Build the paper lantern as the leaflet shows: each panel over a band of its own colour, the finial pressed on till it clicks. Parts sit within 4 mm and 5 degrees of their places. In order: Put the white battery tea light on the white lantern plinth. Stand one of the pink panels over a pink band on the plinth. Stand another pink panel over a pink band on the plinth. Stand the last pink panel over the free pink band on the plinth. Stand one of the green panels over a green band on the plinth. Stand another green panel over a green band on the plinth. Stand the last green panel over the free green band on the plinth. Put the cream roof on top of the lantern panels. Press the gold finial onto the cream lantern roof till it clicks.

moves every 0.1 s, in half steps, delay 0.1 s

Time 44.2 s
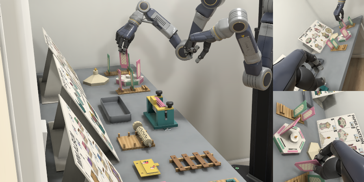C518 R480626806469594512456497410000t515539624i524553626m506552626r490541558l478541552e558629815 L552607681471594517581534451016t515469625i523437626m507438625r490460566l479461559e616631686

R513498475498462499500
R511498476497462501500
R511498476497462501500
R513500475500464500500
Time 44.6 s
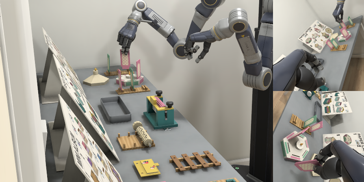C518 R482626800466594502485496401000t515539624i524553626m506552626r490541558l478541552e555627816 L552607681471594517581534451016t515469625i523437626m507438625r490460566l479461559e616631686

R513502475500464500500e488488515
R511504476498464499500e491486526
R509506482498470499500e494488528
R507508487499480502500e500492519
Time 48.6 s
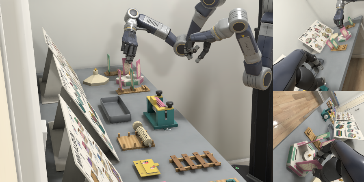C518 R485635791468594486525494403016t515531625i524563626m506563626r490540563l479539556e556625823 L552607681471594517581534451016t515469625i523437626m507438625r490460566l479461559e616631686

R505488493r500500502
R506474494
R505458498l500500501
R503454492498506499500e487484519
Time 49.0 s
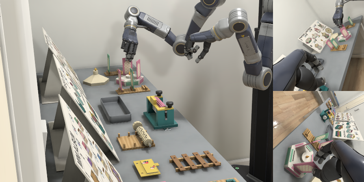C518 R485631790468594486525494403016t515531625i524563626m506563626r490540566l479539559e555625823 L552607681471594517581534451016t515469625i523437626m507438625r490460566l479461559e616631686

R501462479498518499500e497492516
R498476470500528500500
R494486462502534501500
R493492459503536499500
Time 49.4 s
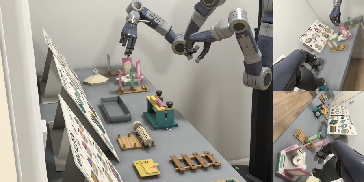C518 R485624786467594491509494401016t515531625i524563626m506563626r490540566l479539559e553623825 L552607681471594517581534451016t515469625i523437626m507438625r490460566l479461559e616631686

R493496459501536498500
R495498460502536501500
R495498460502536501500
R495498460500536500500
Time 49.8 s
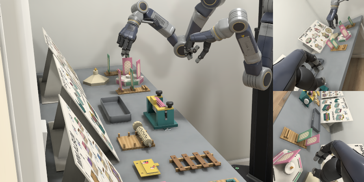C518 R483623777467594502481495402016t515531625i524563626m506563626r490540566l479539559e555626820 L552607681471594517581534451016t515469625i523437626m507438625r490460566l479461559e616631686

R496500458500536500500
R493502459502536501500
R494502462502536501500
R495502460501536498500
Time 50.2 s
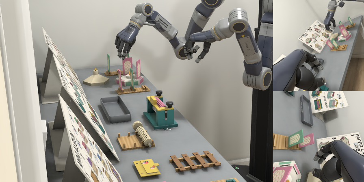C518 R481624768469594512454496411016t515531625i524563626m506563626r490540566l479539559e554627815 L552607681471594517581534451016t515469625i523437626m507438625r490460566l479461559e616631686

R493502459501536498500
R493504459502536501500
R493504459502536501500
R493504459502536501500
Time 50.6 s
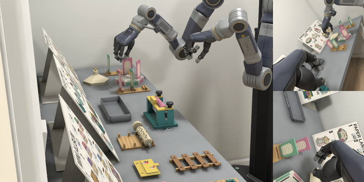C518 R480625759475594521431498427016t515531625i524563626m506563626r490540566l479539559e551626809 L552607681471594517581534451016t515469625i523437626m507438625r490460566l479461559e616631686

R495504460502536501500
R495504460500536500500
R494504462501536498500
R493504461503536499500
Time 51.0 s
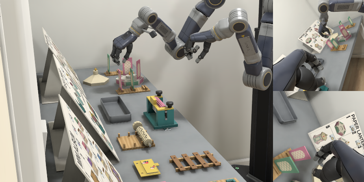C518 R478626750482594528414499450016t515531625i524563626m506563626r490540566l479539559e546624802 L552607681471594517581534452016t515469625i523437626m507438625r490460566l479461559e616631686

R492506463502536501500
R494508468500530500500
R498510476500522500500
R498506487500514500500
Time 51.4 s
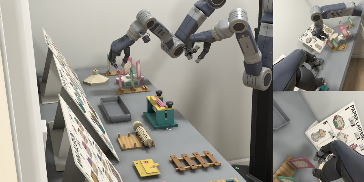C518 R477628743491594532404500472016t515531625i524563626m506563626r490540566l479539559e540619792 L552607681471594517581534452016t515469625i523437626m507438625r490460566l479461559e616631686

R501502496
hold
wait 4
R499500502
hold
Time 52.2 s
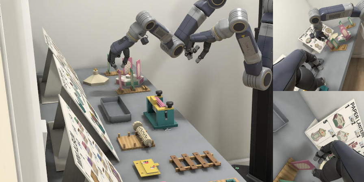C518 R477628742492594533403500476016t515531625i524563626m506563626r490540566l479539559e540618790 L552607681471594517581534452016t515469625i523437626m507438625r490460566l479461559e616631686

R502500501
hold
hold
R502514501
R502530501
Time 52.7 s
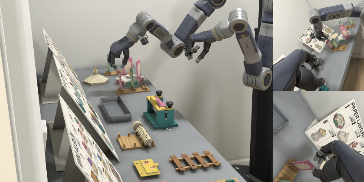C518 R476629741492594533403500476016t515531625i524563626m506563626r490540566l479539559e540618790 L552607681471594517581534452016t515469625i523437626m507438625r490460566l479461559e616631686

R501536503
R501530503
R502516501
hold
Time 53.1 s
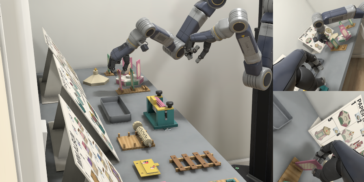C518 R476636742492594533403500476016t515531625i524563626m506563626r490540566l479539559e543621791 L552607681471594517581534452016t515469625i523437626m507438625r490460566l479461559e616631686

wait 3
Rt500505500i500494500m500494500
Rt500506500
Rt500506499i500493499m500493499
Rt500506499i500493499m500493499
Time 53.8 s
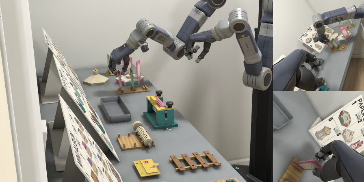C518 R476636742492594533403500476009t515535625i524559626m506559626r490540566l479539559e543621791 L552607681471594517581534452016t515469625i523437626m507438625r490460566l479461559e616631686

Rt500505500i500494500m500494500
Rt500501500m500495500
Rt501503499i499499499m500499499
Rt501507497i499499498m500499497r500500497l500501498
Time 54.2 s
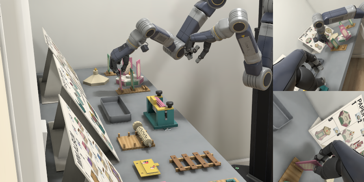C518 R476636741492594533403500476000t514538625i524553626m506553626r490540566l479539559e543621791 L552607681471594517581534452016t515469625i523437626m507438625r490460566l479461559e616631686

Rl501500497
R501494503t501509498i499496499m500495499r500500497l501500497
R501488503t501507498i499494499m500494499r500500497l501501498
R501478503r500500497l500500498
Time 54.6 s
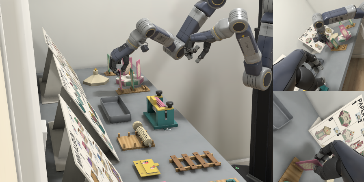C518 R476636742492594533403500476000t515540624i524554625m506554625r490540563l479539557e543621791 L552607681471594517581534452016t515469625i523437626m507438625r490460566l479461559e616631686

R502472501r500500497l500500498
R502472501
R502476501i499497499m499496498r500501498l500501498
R503486499
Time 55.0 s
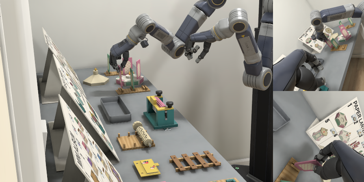C518 R476631742492594533403500476000t515539624i524552626m507553626r490540560l479539554e541619790 L552607681471594517581534452016t515469625i523437626m507438625r490460566l479461559e616631686

hold
R502498501i499496498r499501499l500501499
hold
R502498505
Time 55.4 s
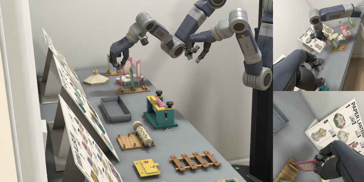C518 R476629741492594533403500476000t515539624i524553626m506553626r490541558l479540553e540618790 L552607681471594517581534452016t515469625i523437626m507438625r490460566l479461559e616631686

R505496517499492502500
R505494534499484502500
R507492551499476502500
R508490567497470503500
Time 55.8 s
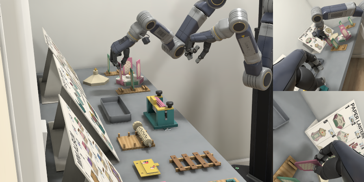C518 R477629745489594532404499471000t515539624i524553625m506553626r490541558l478541552e542620793 L552607681471594517581534452016t515469625i523437626m507438625r490460566l479461559e616631686

R508490573497466503500
R507490575497464503500
R506494572497464503500e539520550
R506500568499468504500
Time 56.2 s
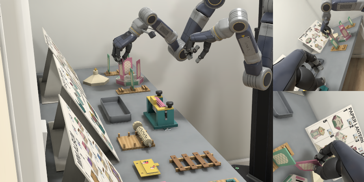C518 R478627760480594526415496447000t515539624i524553625m506553626r490541558l478541552e551627805 L552607681471594517581534452016t515469625i523437626m507438625r490460566l479461559e616631686

R504508548499476502500
R504512529499486502500
R504510514500494500500
R502506505500496500500
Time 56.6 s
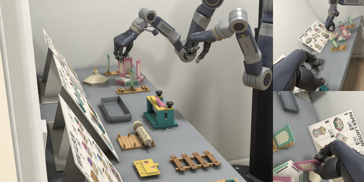C518 R478628771473594520427494432000t515539624i524553625m506553626r490541558l478541552e558630811 L552607681471594517581534451016t515469625i523437626m507438625r490460566l479461559e616631686

R503504503
R503502503
hold
hold
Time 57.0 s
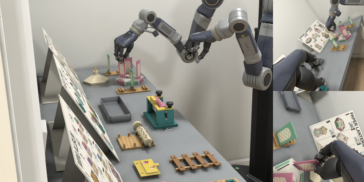C518 R478629772473594520428494431000t515539624i524553625m506553626r490541558l478541552e560631811 L552607681471594517581534452016t515469625i523437626m507438625r490460566l479461559e616631686

hold
R502500501
R503504499504500501500t500508498r500501499
R503506497503500503500
R504506495503500503500
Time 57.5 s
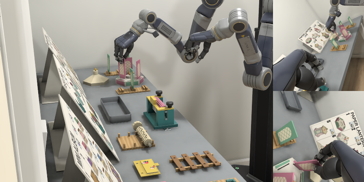C518 R478630772472594521428494431000t515539624i524553625m506553626r490542557l478541552e560631811 L552607681471594517581534451016t515469625i523437626m507438625r490460566l479461559e616631686

R503504497
R503504499
R502506501
R502508501
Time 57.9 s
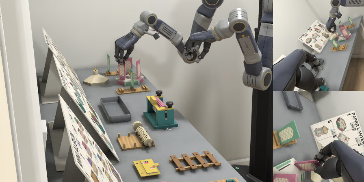C518 R478631771471593522428494431000t514539625i524553625m506553626r490542557l478541552e561632811 L552607681471594517581534452016t515469625i523437626m507438625r490460566l479461559e616631686

R502508501
R502508501
R500506500
R501506498
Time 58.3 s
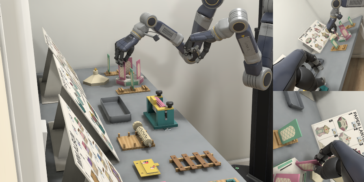C518 R478634771471593522428494431000t514539625i524553625m506553626r490542557l478541552e563632810 L552607681471594517581534452016t515469625i523437626m507438625r490460566l479461559e616631686

R503504499
hold
R502500501
hold
hold
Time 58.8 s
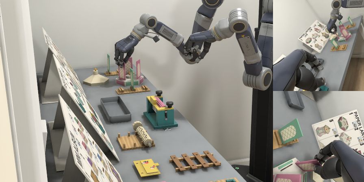C518 R478634771471593522428494431000t514539625i524553625m506553626r490542557l478541552e563632810 L552607681471594517581534451016t515469625i523437626m507438625r490460566l479461559e616631686

Rt500504499i500498500m500498499
Rt501500500i500500501m500499500
Rt500498500i500501500m500501500
Rt500497500i500505500m500503500
Rt500496500i500504499m500504500
Rt500493500i500508500m500509500r500500502l500500502
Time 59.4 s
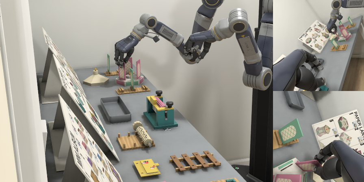C518 R478635771471593522428494431003t514536625i524554626m506554626r490542557l478541552e563632810 L552607681471594517581534452016t515469625i523437626m507438625r490460566l479461559e616631686

Rt501495500
Ri500504500r500498506l500498505
Rt501500500
Rr500500503l500500503
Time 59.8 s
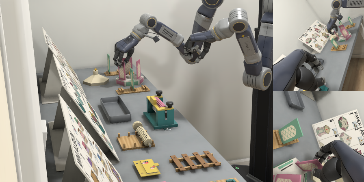C518 R478635771471593522428494431016t515531625i524562626m506563626r490542560l478540554e563632810 L552607681471594517581534452016t515469625i523437626m507438625r490460566l479461559e616631686

R504494501r500500502l501500502
R507488505r500500502
R509476505
R505460504r500500502l500500501
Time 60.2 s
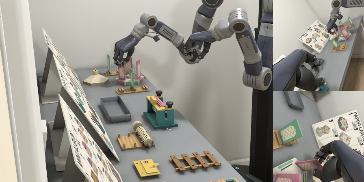C518 R479633772471593522428494431016t515531625i524562626m506563626r490541564l479539558e563632810 L552607681471594517581534452016t515469625i523437626m507438625r490460566l479461559e616631686

R505454491500506500500l500500501
R514458473501516498500
R522472457501524496500
R526488445499530496500
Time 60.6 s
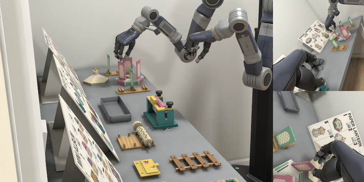C518 R480625769473593524424495435016t515531625i524562626m506563626r490541566l478539559e556629810 L552607681471594517581534451016t515469625i523437626m507438625r490460566l479461559e616631686

R526502439499534496500
R526508439499534496500
R525510443499534496500e473484463
R526514445499532496500
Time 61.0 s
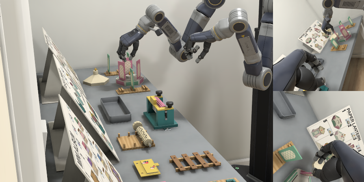C518 R486624757483594529410497456016t515531625i524562626m506563626r490541566l479539559e550627801 L552607681471594517581534452016t515469625i523437626m507438625r490460566l479461559e616631686

R522514455499526497500
R516516467501518498500
R509512482501512498500
R505506493
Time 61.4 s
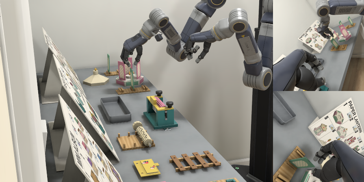C518 R491628746491595532403500475016t515531625i524562626m506563626r490541566l479539559e547624794 L552607681471594517581534452016t515469625i523437626m507438625r490460566l479461559e616631686

R502500501
hold
hold
R498514499
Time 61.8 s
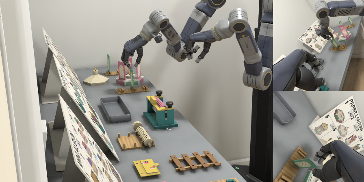C518 R491629745493595532403500477016t515531625i524562626m506563626r490541566l479539559e547624793 L552607681471594517581534452016t515469625i523437626m507438625r490460566l479461559e616631686

R494530498
R496536499
R498530499
R500518500
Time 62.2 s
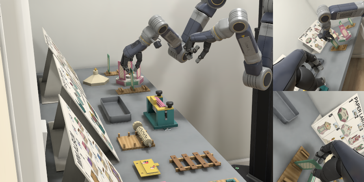C518 R490635745493595532403500477016t515531625i524562626m506563626r490541566l479539559e549626794 L552607681471594517581534452016t515469625i523437626m507438625r490460566l479461559e616631686

hold
hold
R501498503
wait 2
Rt500506500i500495500m501494500
hold
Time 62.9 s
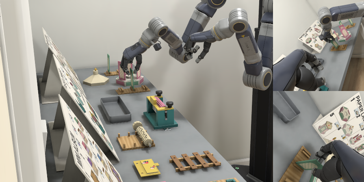C518 R490637745493595532403500477016t515531625i524562626m506563626r490541566l479539559e550627794 L552607681471594517581534452016t515469625i523437626m507438625r490460566l479461559e616631686

Rt500506500i500494500m500493499
Rt500506500i500494500m500493499
Rt500506500i500494500m500494500
Rt500503499i500498499m500498499
